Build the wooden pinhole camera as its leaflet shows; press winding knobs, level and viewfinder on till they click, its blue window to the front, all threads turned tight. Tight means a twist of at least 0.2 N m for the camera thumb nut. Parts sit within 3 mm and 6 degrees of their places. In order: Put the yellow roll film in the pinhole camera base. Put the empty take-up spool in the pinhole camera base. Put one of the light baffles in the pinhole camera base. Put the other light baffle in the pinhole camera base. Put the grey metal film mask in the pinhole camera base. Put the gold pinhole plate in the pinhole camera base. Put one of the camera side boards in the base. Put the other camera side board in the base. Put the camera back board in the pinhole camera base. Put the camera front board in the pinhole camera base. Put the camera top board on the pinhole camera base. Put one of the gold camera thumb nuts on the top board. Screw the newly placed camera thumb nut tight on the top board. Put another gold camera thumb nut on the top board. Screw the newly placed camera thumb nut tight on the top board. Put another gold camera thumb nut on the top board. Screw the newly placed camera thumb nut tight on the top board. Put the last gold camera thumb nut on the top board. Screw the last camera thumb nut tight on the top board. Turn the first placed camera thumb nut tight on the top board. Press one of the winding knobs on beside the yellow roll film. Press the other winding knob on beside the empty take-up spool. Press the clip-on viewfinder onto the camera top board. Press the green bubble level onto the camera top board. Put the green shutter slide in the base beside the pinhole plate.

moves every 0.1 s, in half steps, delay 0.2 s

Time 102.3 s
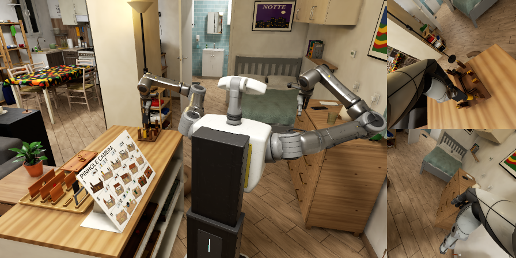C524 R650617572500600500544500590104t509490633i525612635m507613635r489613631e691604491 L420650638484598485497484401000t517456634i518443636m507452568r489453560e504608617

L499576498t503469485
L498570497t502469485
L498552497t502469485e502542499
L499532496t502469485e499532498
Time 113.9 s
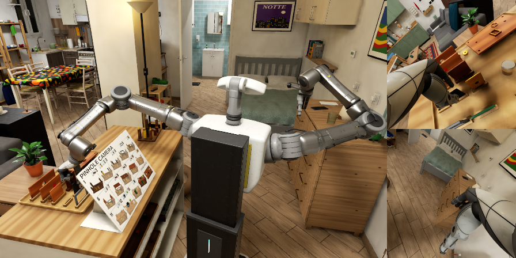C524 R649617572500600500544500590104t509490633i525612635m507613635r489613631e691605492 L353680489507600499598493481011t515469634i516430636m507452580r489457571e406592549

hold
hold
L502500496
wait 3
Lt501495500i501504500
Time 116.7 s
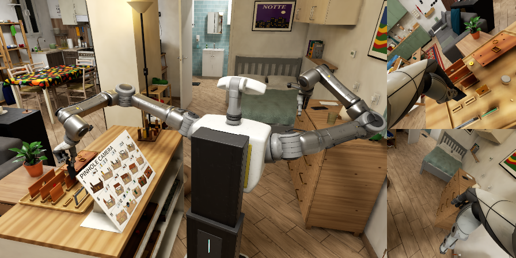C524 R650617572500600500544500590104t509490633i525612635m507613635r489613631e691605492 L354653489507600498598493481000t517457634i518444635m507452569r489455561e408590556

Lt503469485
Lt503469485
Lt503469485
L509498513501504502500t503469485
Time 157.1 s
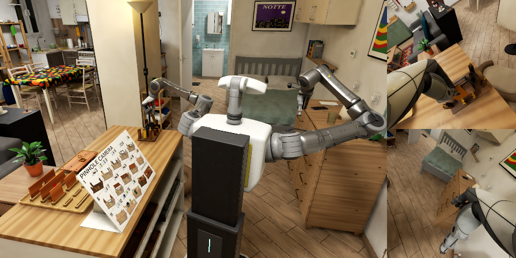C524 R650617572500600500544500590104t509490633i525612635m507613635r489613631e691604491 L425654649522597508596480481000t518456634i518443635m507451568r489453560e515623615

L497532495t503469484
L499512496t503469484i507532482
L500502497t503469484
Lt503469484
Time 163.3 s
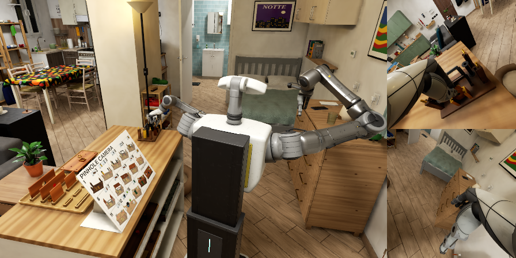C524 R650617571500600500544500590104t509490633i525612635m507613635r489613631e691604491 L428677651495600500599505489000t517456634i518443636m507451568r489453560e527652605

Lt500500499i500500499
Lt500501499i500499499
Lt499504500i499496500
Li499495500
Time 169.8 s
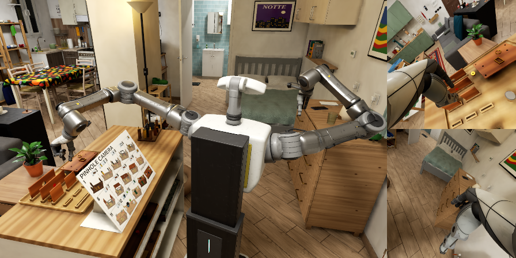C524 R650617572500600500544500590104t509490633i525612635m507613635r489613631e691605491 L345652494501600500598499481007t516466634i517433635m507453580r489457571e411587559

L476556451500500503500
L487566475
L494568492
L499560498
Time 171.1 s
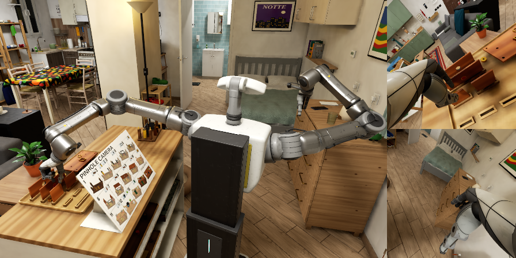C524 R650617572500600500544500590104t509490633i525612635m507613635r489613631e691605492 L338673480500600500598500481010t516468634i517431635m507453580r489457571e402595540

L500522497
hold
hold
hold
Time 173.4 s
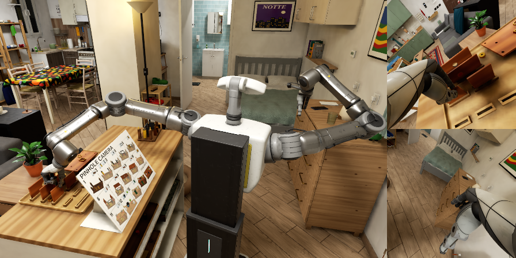C524 R649617572500600500544500590104t509490633i525612635m507613635r489613631e691605492 L338679481500600500598500481000t517459634i518442635m507453578r489457569e402597538

L502456496t504469485m500500497r500499497
L503432498t504469485m500500497r500499497
L500414497t504469485m500500497r500499497
L500404497t504469485m500500497r500499497
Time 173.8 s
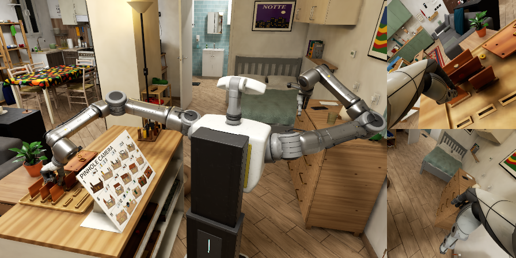C524 R649617572500600500544500590104t509490633i525612635m507613635r489613631e691605492 L338675480500600500598500481000t517458633i518442635m507453574r489456565e402595539

L500404497t504469485m500500497
L500416497t504469485m500499497r500499498
L500432497t504469485r500499499
L502462496t504469485r500499499
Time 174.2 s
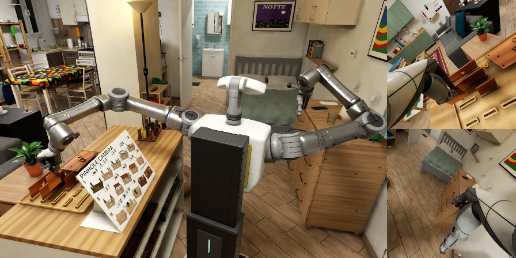C524 R650617572500600500544500590104t509490633i525612635m507613635r489613631e691605492 L338656481500600500598500481000t517458633i518442635m507453570r489455562e404592543

L501484494t504469485
Lt504469485
Lt504469485
Lt504469485
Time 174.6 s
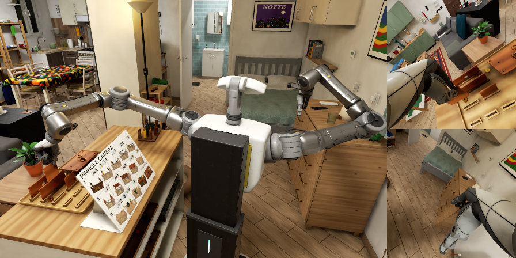C524 R650617572500600500544500590104t509490633i525612635m507613635r489613631e691605492 L338647481500600500598500481000t517458633i518442635m507452568r489454560e404591543

Lt504469485
Lt504469485
L503500498t504469485
Lt504469485
Lt504469485
Lt504469485
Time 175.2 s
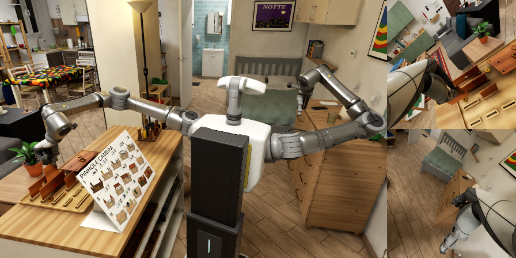C524 R650617572500600500544500590104t509490633i525612635m507613635r489613631e691605492 L338647480500600500598500481000t517458633i518442635m507452568r489454560e404591543

Lt504469485
L508498511500504500500t504469485
L524498537500512500500t504469485
L540498567500520503500t504469485
L550498589500526503500t504469485
L555498600498528501500t504469485
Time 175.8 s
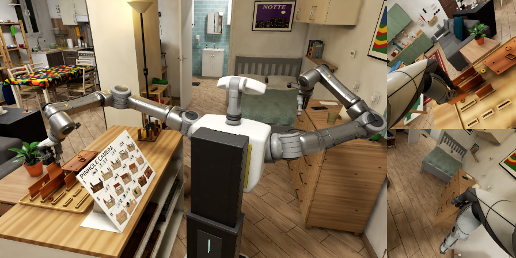C524 R649617571500600500544500590104t509490633i525612635m507613635r489613631e691605492 L341647486500600500597500476000t517458633i518442635m507452568r489454560e405590546

L557498602500528500500t504469485
L558498601500530500500t504469485
L557498599500530500500t504469485
L557498602500530500500t504469485
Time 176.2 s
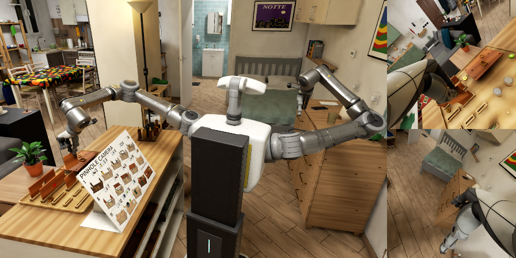C524 R650617572500600500544500590104t509490633i525612635m507613635r489613631e691605492 L352647506497600499591502458000t517458633i518442635m507452568r489454560e413586562

L557498602500530500500t504469485
L558498601500530500500t504469485
L558498601500530500500t504469485e564494567
L558498601500530500500t505469485
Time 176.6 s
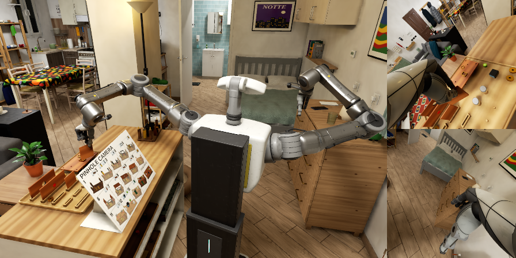C524 R649617572500600500544500590104t509490633i525612635m507613635r489613631e691605491 L363647527495600498580503440000t517458633i518442635m507452568r489454560e423583577

L557496602500530500500t505469485
L557496602500530500500t505469485
L558498601500530500500t505469485
L558498601501530502500t505469485
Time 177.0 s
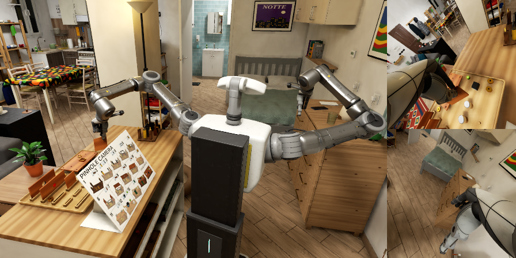C524 R649617572500600500544500590104t509490633i525612635m507613635r489613631e691605491 L375647548494600499566503425000t517458633i518442635m507452568r489454560e437582590

L558498601501530502500t505469485
L558498601500530500500t505469485
L557498602500530500500t505469485
L555498600500530503500t505469485
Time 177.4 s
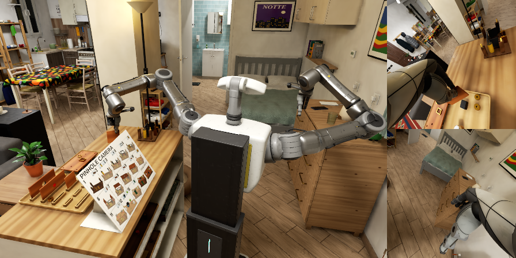C524 R650617572500600500544500590104t509490633i525612635m507613635r489613631e691605491 L387647569492600499549503413000t517458633i518442635m507452568r489454560e454580601

L557498599500528503500t505469485
L557496599501528502500t505469485
L555496600500530500500t505469485
L555498600500530500500t505469485
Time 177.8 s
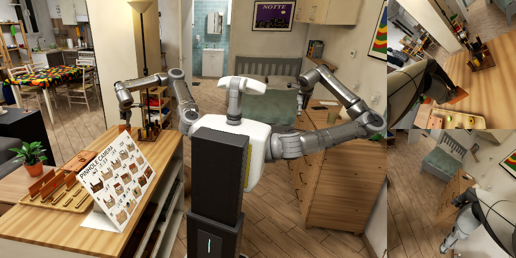C524 R650617572500600500544500590104t509490633i525612635m507613635r489613631e691604491 L398647590490600500530503405000t517458633i518442635m507452568r489454560e472581608

L555498600500528503500t505469485
L557498599500528503500t505469485
L557498599501530502500t505469485e567506505
L549500588501526502500t505469485e552502501
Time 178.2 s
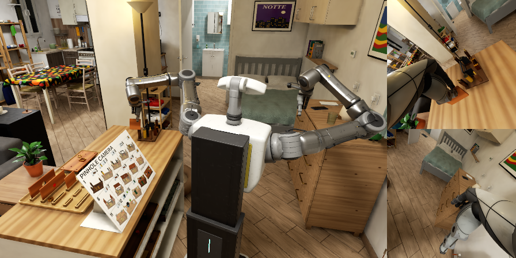C524 R650617572500600500544500590104t509490633i525612635m507613635r489613631e691604491 L410647612489599501510502400000t517458633i518442635m507452568r489454560e488583611

L538504569501520502500t505469485e540508501
L524510542500512500500t505469485
L511516519502506499500t505469485
L502514503t505469485
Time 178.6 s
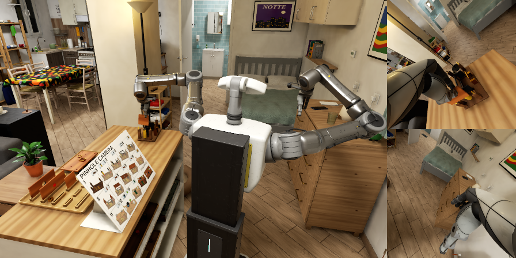C524 R650617572500600500544500590104t509490633i525612635m507613635r489613631e691604491 L419648628488599502493501400000t517458633i518442635m507452568r489454560e499584612

Lt505469485
L499500496t505469485
Lt505469485
Lt505469485
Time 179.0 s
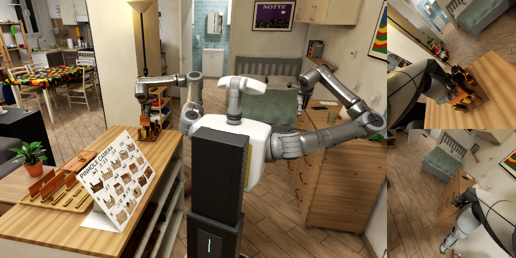C524 R650617572500600500544500590104t509490633i525612635m507613635r489613631e691604491 L420651630489599503491502400000t517458633i518442635m507452568r489454560e500586612

Lt505469485
Lt505469485
L498498497t505469485
Lt505469485i506529484
Lt505469485
L499498498t505469485
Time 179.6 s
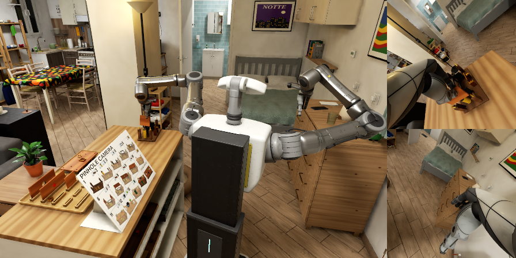C524 R650617572500600500544500590104t509490633i525612635m507613635r489613631e691604491 L420651630489599503491502400000t517458633i518442635m507452568r489454560e500586612

Lt505469485
hold
L499502498
L497508500
L497510500
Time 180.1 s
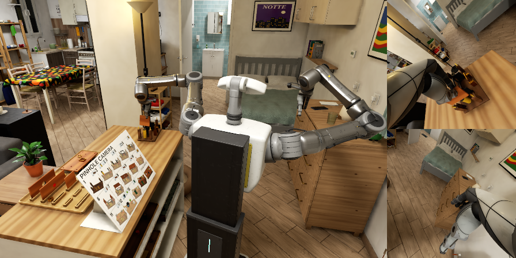C524 R650617572500600500544500590104t509490633i525612635m507613635r489613631e691604491 L420651630489599503491502400000t517458633i518442635m507452568r489454560e500586612

L497510500
L499510498
L500510497
L500510497
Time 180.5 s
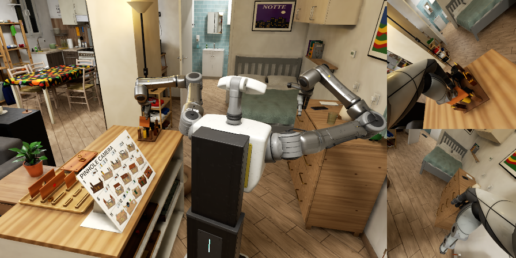C524 R650617572500600500544500590104t509490633i525612635m507613635r489613631e691604491 L419653630489599503491502400000t517458633i518442635m507452568r489454560e499588613

L500510497
L499508498
L499508498
L499508498
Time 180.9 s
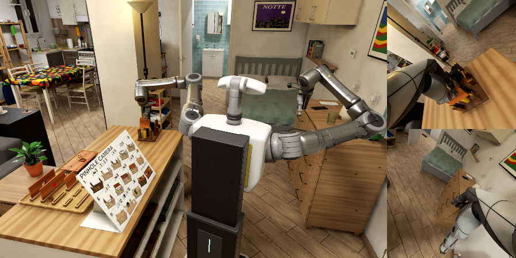C524 R650617572500600500544500590104t509490633i525612635m507613635r489613631e691604491 L419656630489599503491502400000t517458633i518442635m507452568r489454560e499589613

L500506497
L500504497501502502500
L502504496
L502502496500500500500
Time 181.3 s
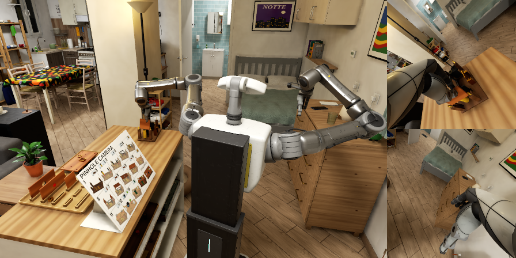C524 R650617572500600500544500590104t509490633i525612635m507613635r489613631e691604491 L419657630489599503491502400000t517458633i518442635m507452568r489454560e499590614

L503502498
L500500497499500496500
L496500498500500493500
L493502497500500490500
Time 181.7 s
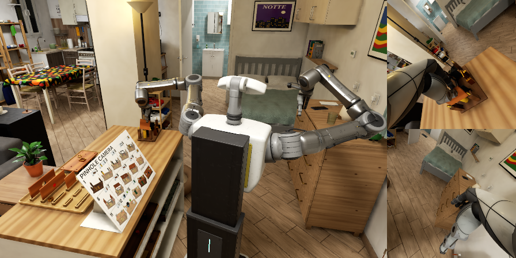C524 R650617572500600500544500590104t509490633i525612635m507613635r489613631e691604491 L420658630489599503491502400000t517458633i518442635m507452568r489454560e499591614

L492502499500500490500
L492504499499500491500
L492506499500500493500
L494506499499500496500
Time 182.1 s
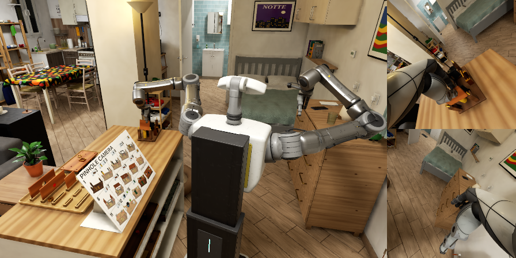C524 R650617572500600500544500590104t509490633i525612635m507613635r489613631e691604491 L419659630495600503491502400000t517458633i518442635m507452568r489454560e495590614

L496502498500500497500
hold
hold
hold
